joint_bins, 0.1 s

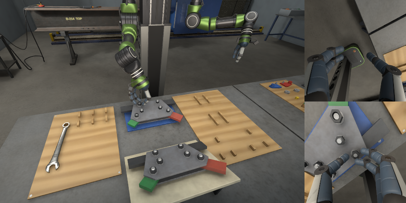R joints 13 3 81 37 -67 106, 518 -266 60, 3 -5 -100, -64 -77 2, 19, tips 0 -23 145, 12 21 146, -12 5 139. L joints 52 -6 108 40 -97 101, 349 452 164, -1 0 -100, 83 -56 0, 55, tips 0 37 146, 12 -35 146, -12 -36 146. Torso joints 843. Base. Camera 1085 -386 537, -73 24 -63, 29 96 4

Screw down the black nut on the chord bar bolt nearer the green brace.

128 135 120 124 106 96 70 128 129 128 128 129 128 128 132 129 128 128 128 128 128 128 112 128 128 128 128 128 128 128 128 128 128 128 128 128
